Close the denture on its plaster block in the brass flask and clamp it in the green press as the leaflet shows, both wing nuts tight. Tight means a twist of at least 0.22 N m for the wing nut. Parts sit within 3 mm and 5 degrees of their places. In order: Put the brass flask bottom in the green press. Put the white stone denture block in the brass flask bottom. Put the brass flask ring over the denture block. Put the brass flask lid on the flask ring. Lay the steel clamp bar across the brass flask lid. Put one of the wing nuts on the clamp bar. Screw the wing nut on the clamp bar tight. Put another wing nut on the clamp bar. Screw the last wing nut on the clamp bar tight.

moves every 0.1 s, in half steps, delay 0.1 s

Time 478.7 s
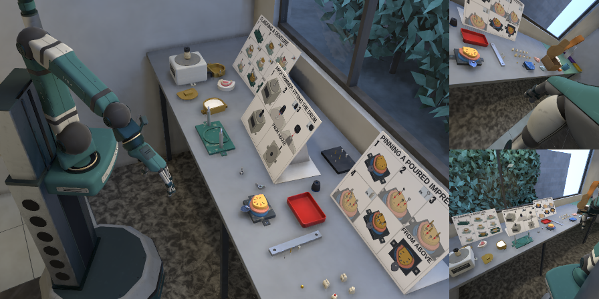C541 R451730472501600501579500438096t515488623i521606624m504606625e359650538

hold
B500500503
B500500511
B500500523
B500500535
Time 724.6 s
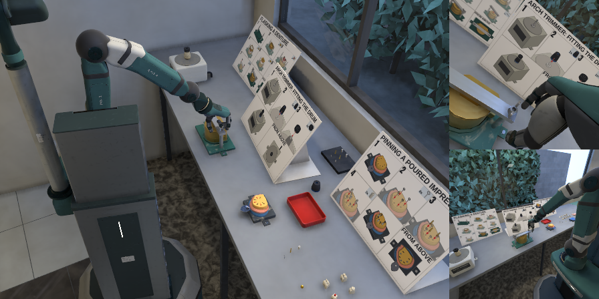C541 R496754569499600507597500525030t515516624i515578626m506543574e405648530

R490500495494494500500
R488500496493492498500
R488502496495490498500
R490500497495492498500
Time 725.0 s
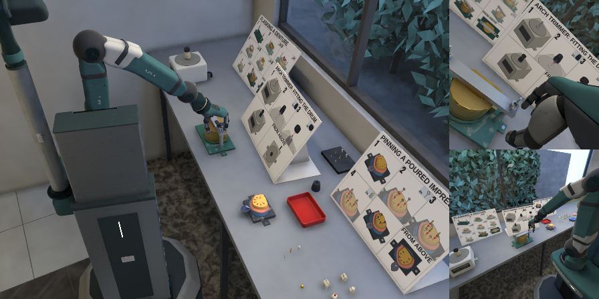C541 R494754568499600503595500531030t515516624i515578626m506543574e403648530

R490500497496494500500
R489500500
R489500500
R489500500500498500500
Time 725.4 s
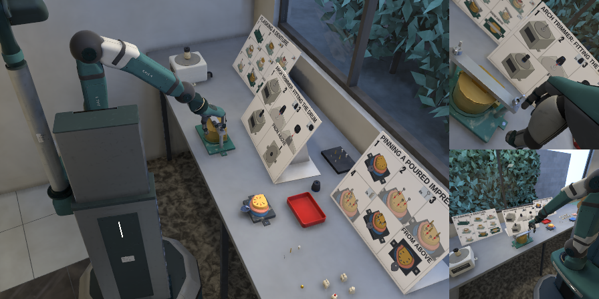C541 R492755567500600500594500535030t515516624i515578626m506543574e401648529

R490500502
R489498504500498500500
R489500506500498500500
R492500507500498500500
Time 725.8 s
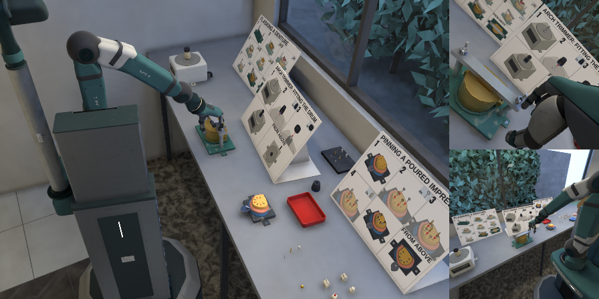C541 R490754567500600500593500536030t515516624i515578626m506543574e399648528

R493500509500498500500
R493500509500496500500
R493498511
R496498512500496500500
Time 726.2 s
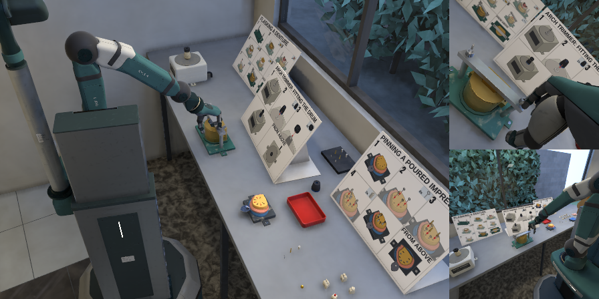C541 R488754569500600500592500538030t515516624i515579626m506543574e398648528

R497500514500496500500i501498500
R499500515500496500500
R500500517
R502500516500496500500
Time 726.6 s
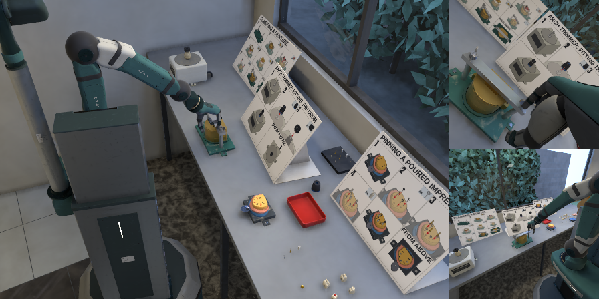C541 R488754570500600500592500540030t515516624i513578625m506543574e399648528

R502500516i502500500
R506502515i502502500
R509502512500498500500
R511502511i501504500
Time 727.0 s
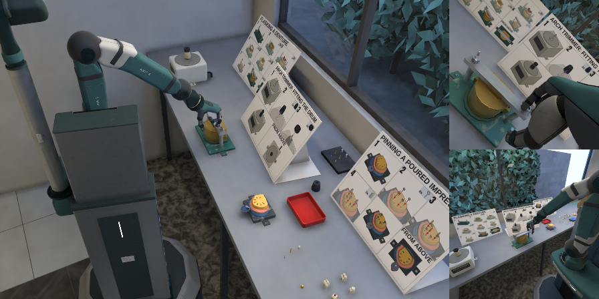C541 R488754573500600500591500541028t515516624i516574625m506543574e400648528

R512502508i500505500
R512500504i500506500
R511500502i499506501
R511500502i499506501
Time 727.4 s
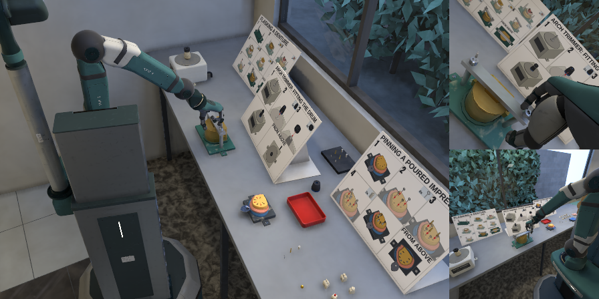C541 R491754574500600500591500542029t515516624i517575625m506543574e403648530

R511500502500502500500
R512500498i499504500
R511500496500502500500
R511500494500502500500i499503500
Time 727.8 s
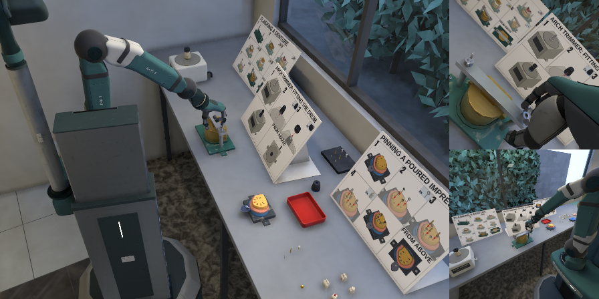C541 R493754575500600500591500541030t515516624i516579626m506543574e405648530

R510498492500504500500i498502500
R509498490
R507500491500504500500
R506500487i499500499
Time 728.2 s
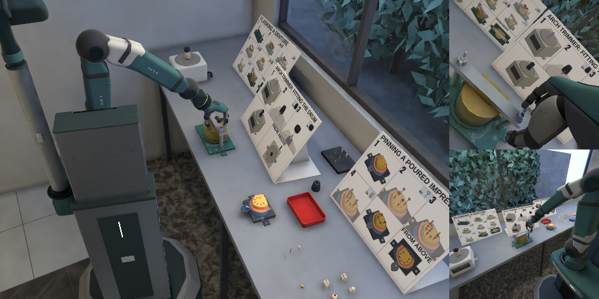C541 R495754573500600500592500540031t515516624i515580626m506543574e405648531

R503500486500504500500
R501500487500504500500
R500500487i500499500
R497500486500502500500
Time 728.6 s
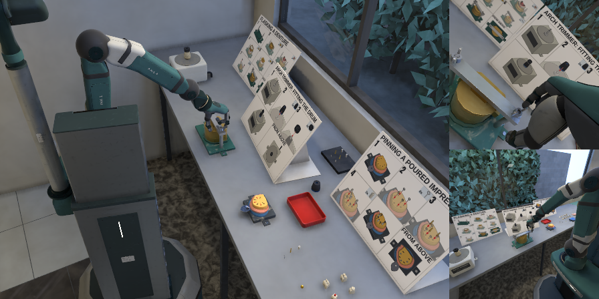C541 R495754571500600500593500537031t515516624i515580625m506543574e405648531

R497500486500504500500i500498500
R495502487
R492502490i499497500
R490500491i500496500
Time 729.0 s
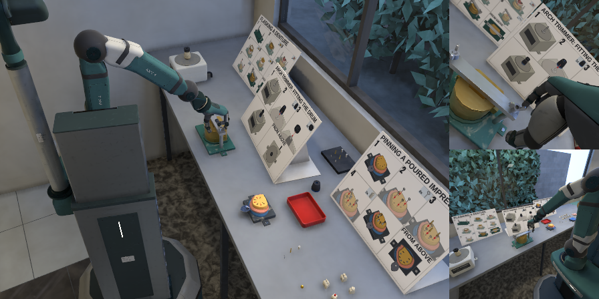C541 R495754569500600500593500536031t515516624i515580625m506543574e404648530

R490500491
R489500493i500495500
R488500496i500494500
R486500497
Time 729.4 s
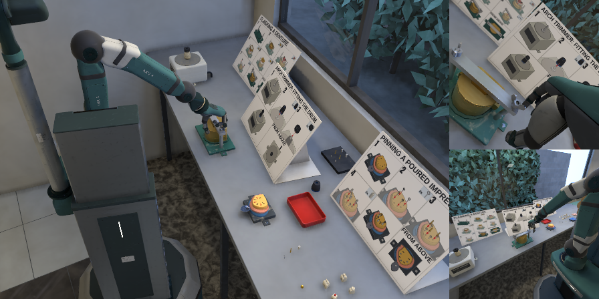C541 R493754568500600500594500535031t515516624i515581625m506543574e402648529

R487500499i501493500
R488500502500498500500
R487500505
R488500507500498500500
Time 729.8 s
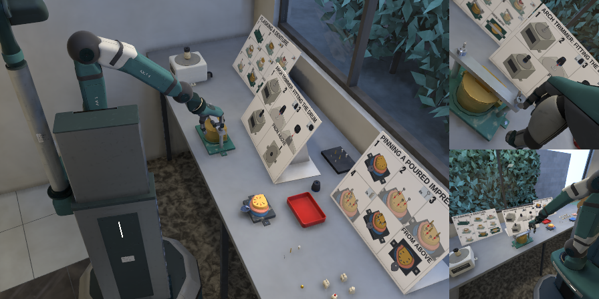C541 R490754567500600500593500536030t515516624i515578626m506543574e399648528

R490500508500496500500
R491502510
R492502512500496500500
R492500514498496501500
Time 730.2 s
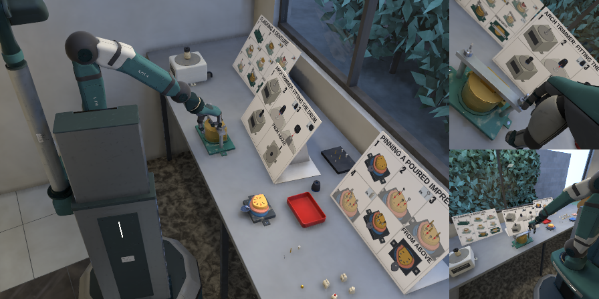C541 R488754568500600501593499537029t515516624i515576626m506543574e398648528

R495498515498496501500i501499500
R497498516500496500500
R502500516500496500500i501501500
R504500516i501502500
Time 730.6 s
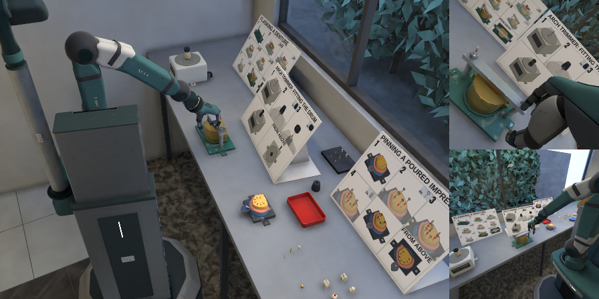C541 R487754570500600500592500540028t515516624i515574625m506543574e398648528

R505500513500498500500i501503500
R505500513500498500500i501504500
R507502512500498500500i500505500
R510502509500498500500i500506500
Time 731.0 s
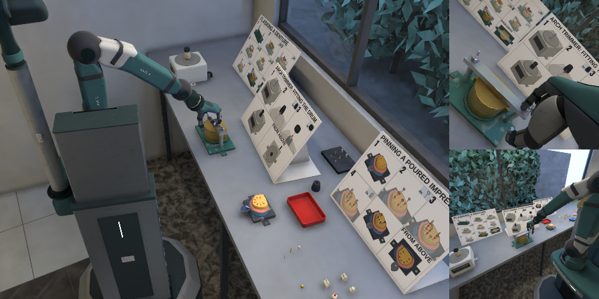C541 R488754573500600500591500541028t516516624i516574625m506543574e400648528

R510502509
R509502507i500506500
R512502504i500506501
R514500503
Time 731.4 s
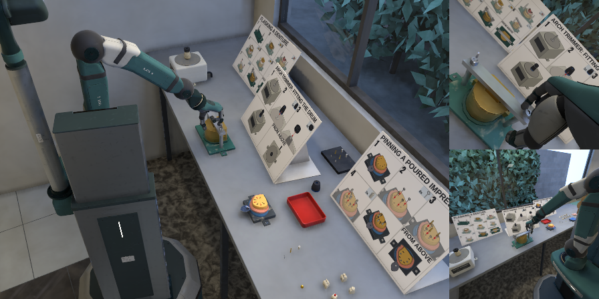C541 R490754575500600500591500542029t516516624i516576625m506543574e402648529

R513500501i499505501
R512500498500502500500
R511500496
R511500496500502500500i499501499
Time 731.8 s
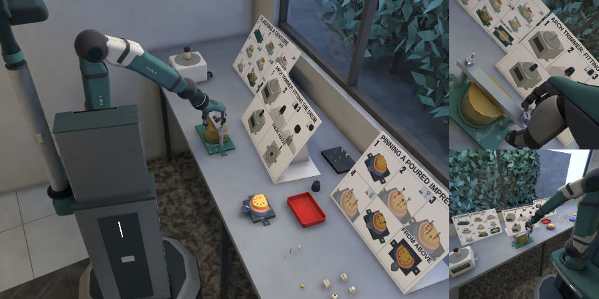C541 R493755575500600500591500542031t516516624i516580626m506543574e405648530

R511500494500504500500
R509500490
R508500488500504500500i499501500
R507500489
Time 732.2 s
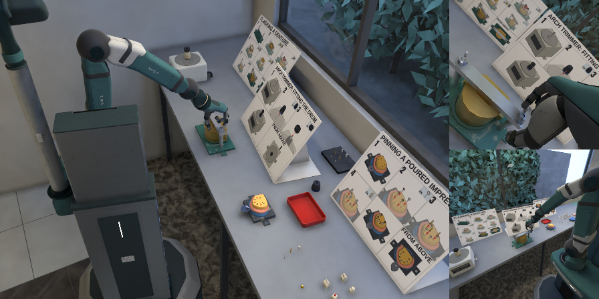C541 R495755574500600500592500540031t516516624i515579625m506543574e406648531

R504500488500504500500
R503500486
R501500487500502500500i499500500
R500500487500502500500
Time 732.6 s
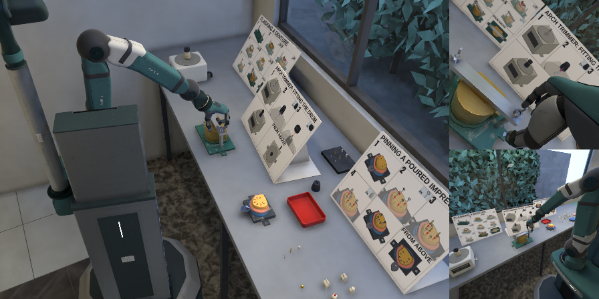C541 R496755572500600500593500538031t516516624i515579625m506543574e406648531

R497500486500504500500i499499500
R495500487i499498500
R493500488
R491502488i499497500
